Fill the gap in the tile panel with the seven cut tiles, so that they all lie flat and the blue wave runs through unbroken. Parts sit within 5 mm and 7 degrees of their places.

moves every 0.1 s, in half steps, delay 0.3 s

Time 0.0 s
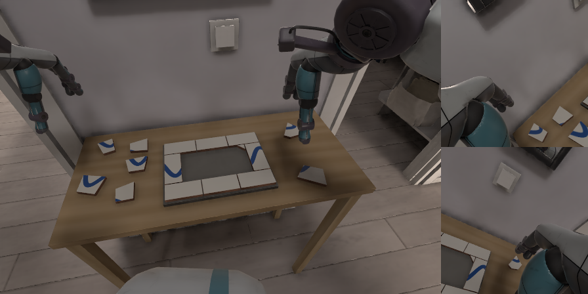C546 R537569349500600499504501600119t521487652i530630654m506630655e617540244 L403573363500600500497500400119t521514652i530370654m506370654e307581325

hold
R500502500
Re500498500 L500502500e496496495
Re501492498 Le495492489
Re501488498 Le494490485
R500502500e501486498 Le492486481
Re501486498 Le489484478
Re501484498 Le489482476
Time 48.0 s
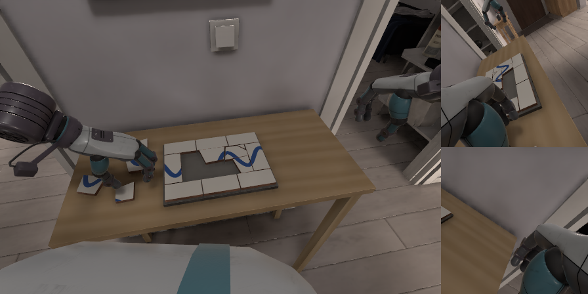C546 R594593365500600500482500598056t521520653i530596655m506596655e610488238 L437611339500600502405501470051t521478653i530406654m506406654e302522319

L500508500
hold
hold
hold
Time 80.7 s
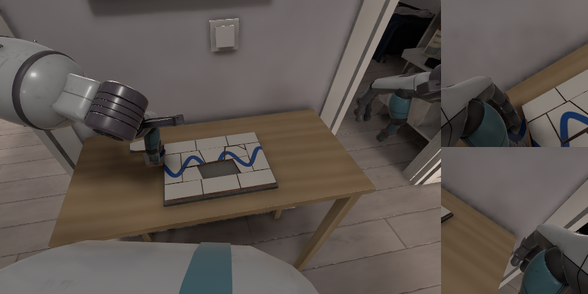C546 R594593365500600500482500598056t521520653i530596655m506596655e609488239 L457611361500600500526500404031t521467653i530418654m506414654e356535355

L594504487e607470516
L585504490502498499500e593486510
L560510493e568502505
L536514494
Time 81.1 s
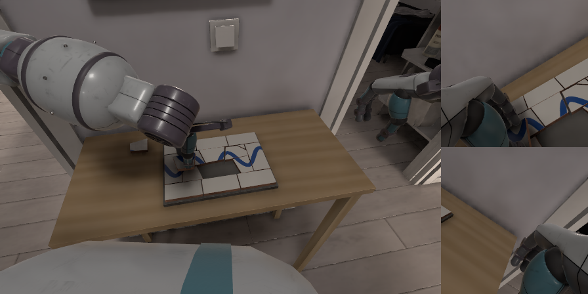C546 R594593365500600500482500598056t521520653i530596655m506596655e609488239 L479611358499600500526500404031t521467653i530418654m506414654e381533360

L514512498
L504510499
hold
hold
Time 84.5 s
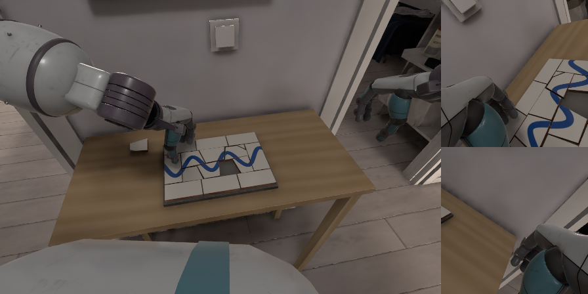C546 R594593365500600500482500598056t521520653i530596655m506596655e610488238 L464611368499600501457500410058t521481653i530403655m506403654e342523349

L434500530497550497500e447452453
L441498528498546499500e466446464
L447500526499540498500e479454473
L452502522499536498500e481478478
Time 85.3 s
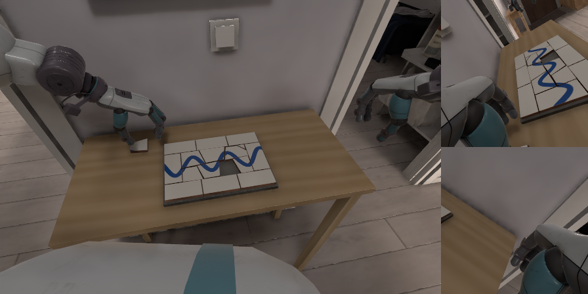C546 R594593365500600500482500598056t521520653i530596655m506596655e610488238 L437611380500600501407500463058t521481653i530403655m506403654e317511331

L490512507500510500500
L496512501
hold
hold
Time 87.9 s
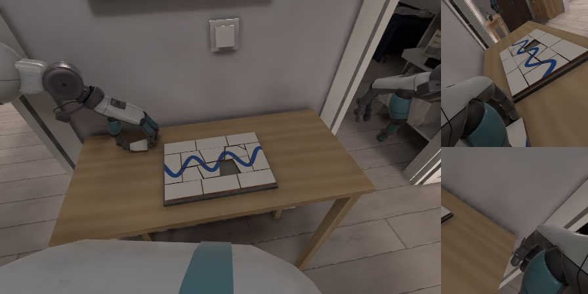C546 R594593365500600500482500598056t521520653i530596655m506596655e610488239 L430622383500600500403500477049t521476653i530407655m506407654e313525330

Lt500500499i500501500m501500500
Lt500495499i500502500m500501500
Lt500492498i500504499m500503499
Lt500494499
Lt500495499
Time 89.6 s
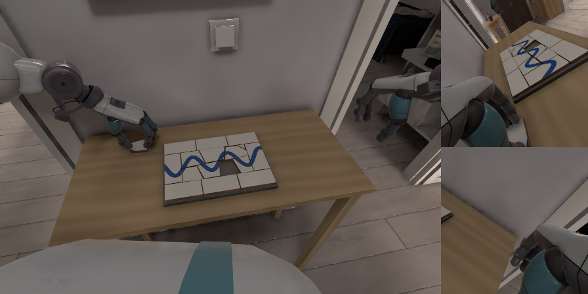C546 R594593365500600500482500598056t521520653i530596655m506596655e610488239 L430621383500600500403500477034t522468653i530415654m506411655e312524329

L500488500
L502474499
L508462493500504500500e499482498
L520458482500512500500e505480503
L546466464500528500500e520498517
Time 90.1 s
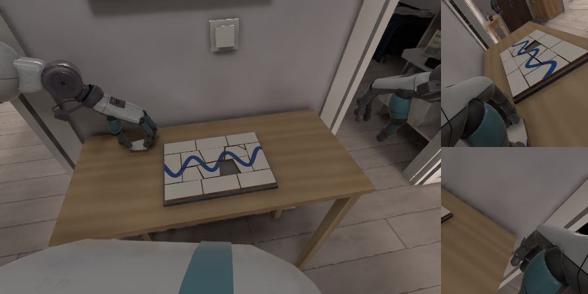C546 R594593365500600500482500598056t521520653i530596655m506596655e610488239 L430619383500600500403500477034t522468653i530415654m506411655e312523329

L574476447500546500500e542508538
L595492441498560501500e567522557
L607498445498566501500e587532568
L610502457498570501500e605538573
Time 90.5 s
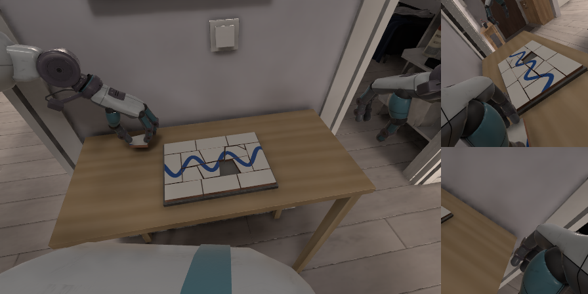C546 R594592365500600500482500598056t521520653i530596655m506596655e609488238 L437611377500600501400500492034t522468653i530415654m506411655e317522333

L609502468499572498500e619538571
L606500477498572499500e630536566
L604500484498570501500e640532559
L604502486500570500500e650528549
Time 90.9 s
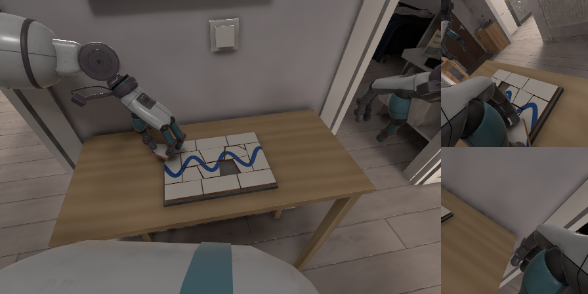C546 R594593365500600500482500598056t521520653i530596655m506596655e609488239 L460611366500600500409500542034t522468653i530415654m506411655e339529348

L603502488500570500500e658522539
L598502486501566502500e652516526
L587506483502558501500e642514516
L564512485502542501500e606510506
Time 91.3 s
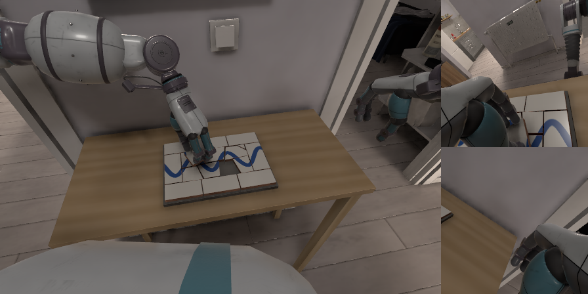C546 R594593365500600500482500598056t521520653i530596655m506596655e609488239 L483611362501600500444501583034t522468653i530415654m506411655e371536359

L539514491502526501500
L515514495
L502512499
L498506501500500500500
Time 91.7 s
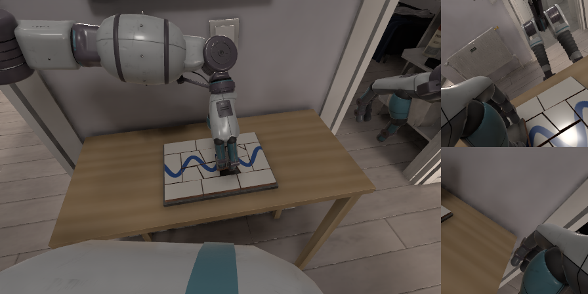C546 R595593365500600500482500598056t521520653i530596655m506596655e609488239 L500613358500600499480501598034t522468653i530415654m506411655e395539360

hold
hold
hold
hold
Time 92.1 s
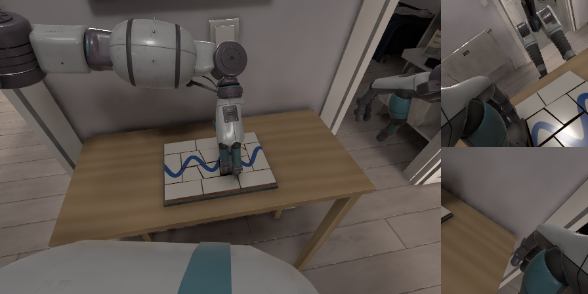C546 R594593365500600500482500598056t521520653i530596655m506596655e609488239 L501615358500600500483500599034t522468653i530415654m506411655e396540360

L499502498
L499504498
L499504498500498500500
L500504500
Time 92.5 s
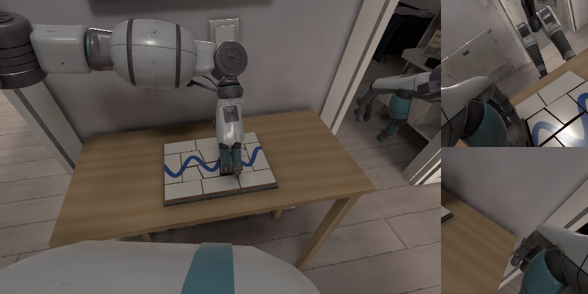C546 R594593365500600500482500598056t521520653i530596655m506596655e610488238 L501615358500600500483500599034t522468653i530415654m506411655e396540360

L500508500
L500510500
L500510500
L500508500
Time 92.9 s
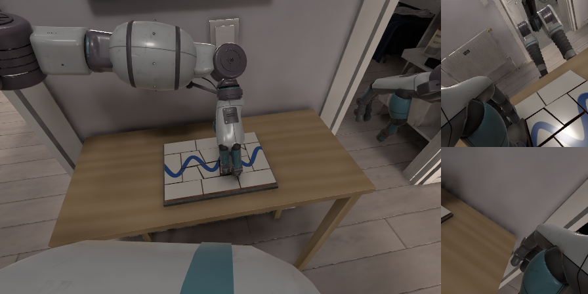C546 R594593365500600500482500598056t521520653i530596655m506596655e610488238 L501616358500600500482500598034t522468653i530415654m506411655e396541360

hold
hold
hold
Lt501493498i500503499m500503499
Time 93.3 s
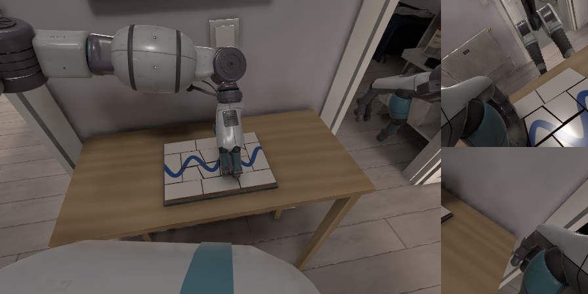C546 R594593365500600500482500598056t521520653i530596655m506596655e610488239 L501618358500600500482500598034t522468653i530415654m506411655e396542360

Lt500503500i500495500m500496500
L500498500t500514501i500486501m500489500
L500494500t500519501i500484501m500489500
L500486500m500491500e502486501
L500478500e496480501
L496466499500494500500e488478501
L485460500500486500500e469476501
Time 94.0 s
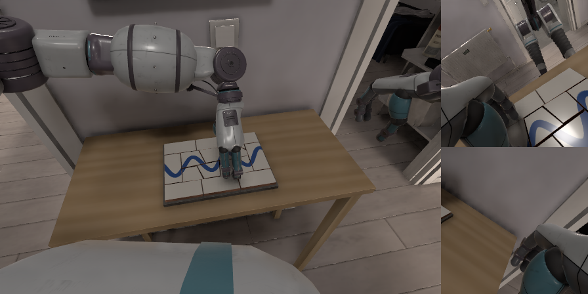C546 R594593365500600500482500598056t521520653i530596655m506596655e610488239 L501617358500600500482500598061t522482654i530401655m506401655e396541360

L463462501500466500500e427472499
L437472498500444500500e383476493
L416480500499428498500e348474480
L406482499499418498500e333464466
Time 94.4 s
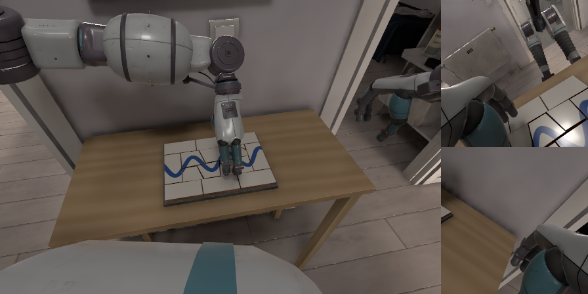C546 R594593365500600500482500598056t521520653i530596655m506596655e610488238 L499609358500600500474500597068t522486653i530398655m506398655e387535360

L403484497498412499500e333452451
L405486497498412499500e347442441
L410488498499416498500e366434435
L415490496499420498500e390424432
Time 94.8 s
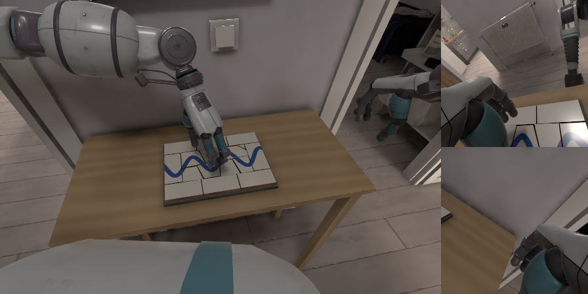C546 R594593365500600500482500598056t521520653i530596655m506596655e610488238 L481605358499600501426499567068t522486653i530398655m506398655e354526354

L424488495499430498500
L432488497499440498500
L436492496500444500500
L439490497500442500500e437492448
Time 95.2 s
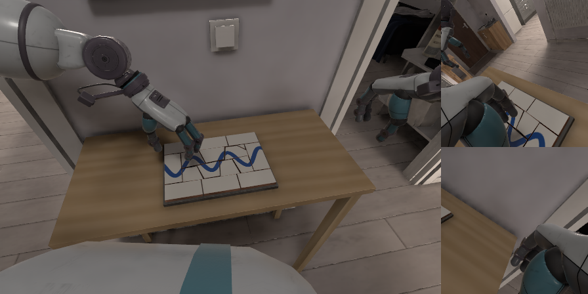C546 R594593365500600500482500598056t521520653i530596655m506596655e610488238 L462602357499600500401499511068t522486653i530398655m506398655e330510340

L439490497500442500500e418550447
L437492498500440500500e423582450
L434490501501438502500e433566451
L434492501501438502500e447540453
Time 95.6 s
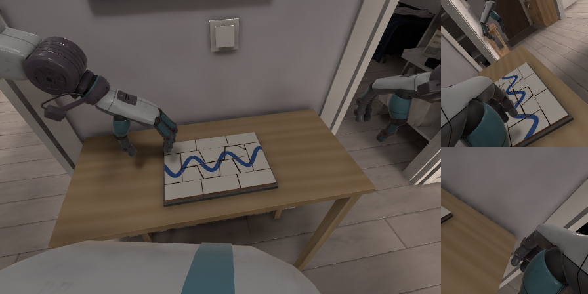C546 R594593365500600500482500598056t521520653i530596655m506596655e610488238 L448600357500600500405500467068t522486653i530398655m506398655e315509328

L450492500501452502500e465518467
L473496500501472502500e483506484
L489500499501488502500
L496502501
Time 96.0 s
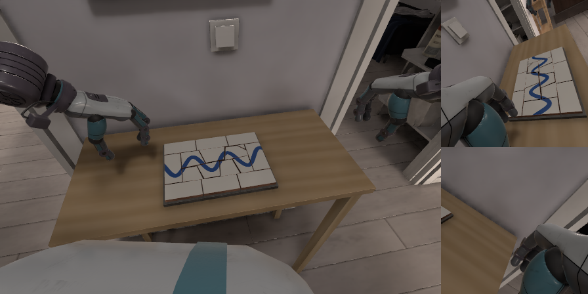C546 R594593365500600500482500598056t521520653i530596655m506596655e609488238 L433598357501600500429501429068t522486653i530398655m506398655e302519318

hold
hold
hold
hold
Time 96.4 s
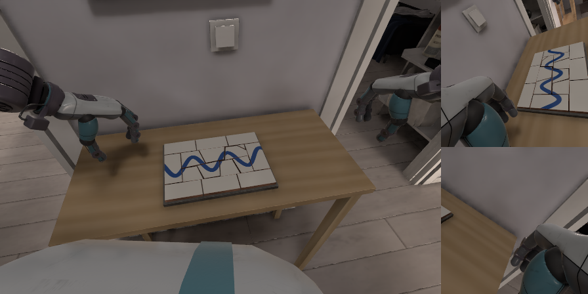C546 R594593365500600500482500598056t521520653i530596655m506596655e610488239 L431598357501600500436500423068t522486653i530398655m506398655e302519317

hold
L499502498
hold
hold
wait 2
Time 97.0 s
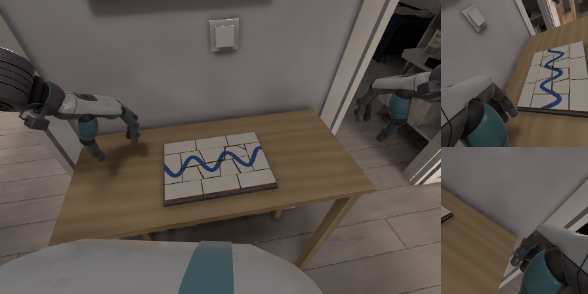C546 R594593365500600500482500598056t521520653i530596655m506596655e610488239 L431598356500600500436500423068t522486653i530398655m506398655e302519318

hold
hold
hold
hold
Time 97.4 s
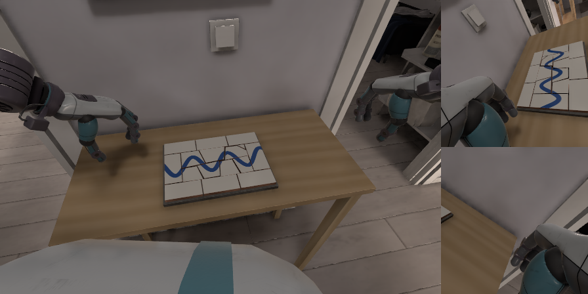C546 R594593365500600500482500598056t521520653i530596655m506596655e610488239 L431598356500600500436500423068t522486653i530398655m506398655e302519318

hold
hold
hold
hold
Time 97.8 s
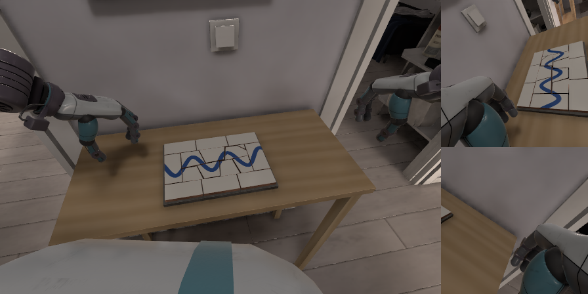C546 R594593365500600500482500598056t521520653i530596655m506596655e610488239 L431598356500600500436500423068t522486653i530398655m506398655e302519318

done
